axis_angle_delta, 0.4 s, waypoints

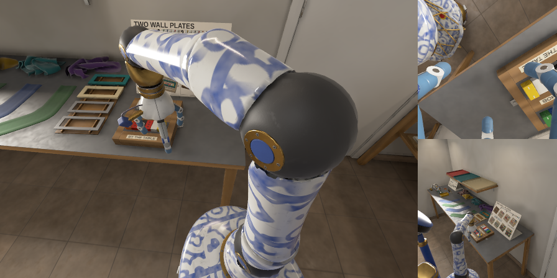R 404 156 123, 1 0 -100, 100 5 1, 108, tips 0 -62 147, 54 31 146, -54 31 146. Base. Head -16 50. Camera 14 130 535, 62 -18 -77, -28 -96 0

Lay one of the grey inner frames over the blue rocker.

position: 0.0 0.0 0.0; gripper: 10.8; thumb: 0.0 0.0 0.0; index: 0.0 0.1 0.0; middle: 0.0 0.0 0.0
base: 0.7 7.9 -11.0
head: -0.1 0.0
